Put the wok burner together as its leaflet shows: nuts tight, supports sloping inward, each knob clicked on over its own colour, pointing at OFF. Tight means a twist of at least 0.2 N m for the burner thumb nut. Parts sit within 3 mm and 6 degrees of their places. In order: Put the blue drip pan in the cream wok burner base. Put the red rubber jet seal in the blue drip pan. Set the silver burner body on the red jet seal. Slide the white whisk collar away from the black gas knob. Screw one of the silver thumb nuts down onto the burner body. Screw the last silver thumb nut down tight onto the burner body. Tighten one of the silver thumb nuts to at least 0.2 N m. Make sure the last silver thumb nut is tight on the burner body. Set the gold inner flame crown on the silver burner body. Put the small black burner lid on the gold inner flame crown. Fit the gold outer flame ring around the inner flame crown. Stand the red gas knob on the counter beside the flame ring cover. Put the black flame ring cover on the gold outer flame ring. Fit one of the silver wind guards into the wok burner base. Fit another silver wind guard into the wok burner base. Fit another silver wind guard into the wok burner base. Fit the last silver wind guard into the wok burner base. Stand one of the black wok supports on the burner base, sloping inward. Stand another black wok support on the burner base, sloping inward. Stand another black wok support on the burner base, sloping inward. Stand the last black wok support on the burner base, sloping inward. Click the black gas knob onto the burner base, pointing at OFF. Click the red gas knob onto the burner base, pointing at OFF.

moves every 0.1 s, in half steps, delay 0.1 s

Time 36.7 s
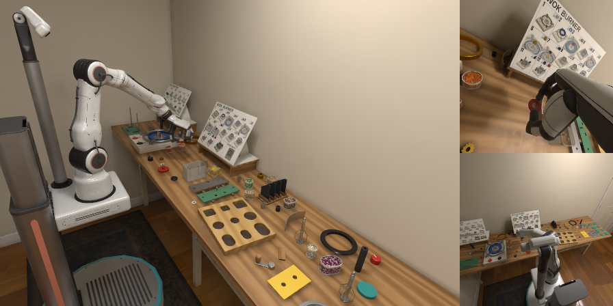C525 R430655615503600500595497532017t525539655i525592657m509564589r486561580l469560572e360544515

R438510585502490502500
R438512585500490502500
R439512587500492502500
R437506587502492502500
R440498584502490502500
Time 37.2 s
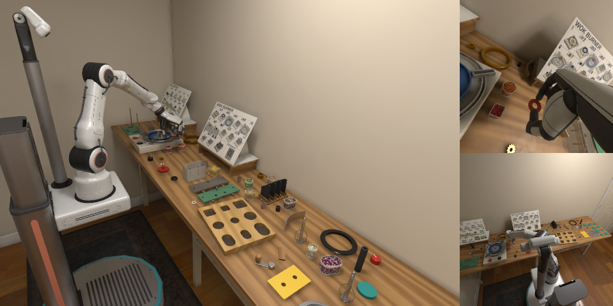C525 R413657640503600499592498540017t525539655i525592657m509564589r486561580l469560572e360549530

R442500584502490502500
R445500586502490502500
R443500588502490502500
R441500588502490502500
R441500586502490500500
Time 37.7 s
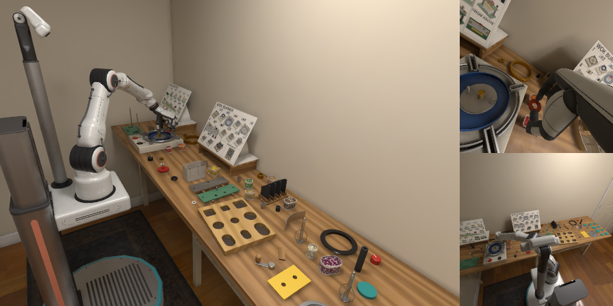C525 R397656664502600499588498548017t525539655i525592657m509564589r486561580l469560572e358556545

R442500584502490500500
R442502584502492502500
R447514577504492501500
R451532566504492501500
R465544543
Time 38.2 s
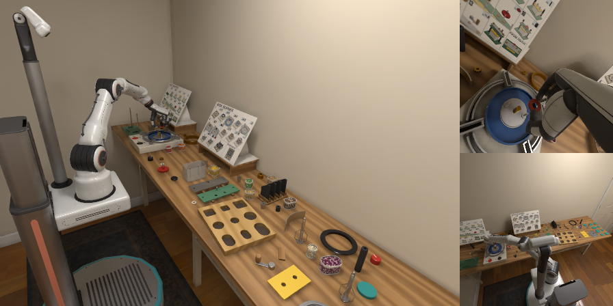C525 R381658687502600500584498555017t525539655i525592657m509564589r486561580l469560572e353570562

R483548517
R496538501
R501518494502498500500
hold
R499498496502500500500
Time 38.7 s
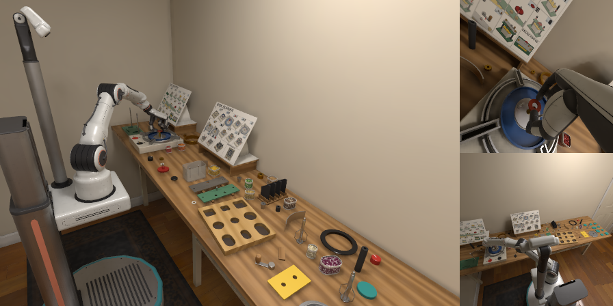C525 R377667691502600500583498556017t525539655i525592657m509564589r486561580l469560572e352577568

Rt499504498
R500500498
R502500498
hold
R503500493
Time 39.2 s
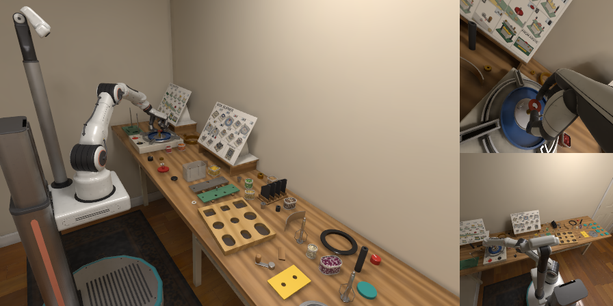C525 R377667691502600501583498556018t524539654i525592657m509564589r486561580l469560572e352576567

R503500493
R503500495
hold
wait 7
R497500496
hold
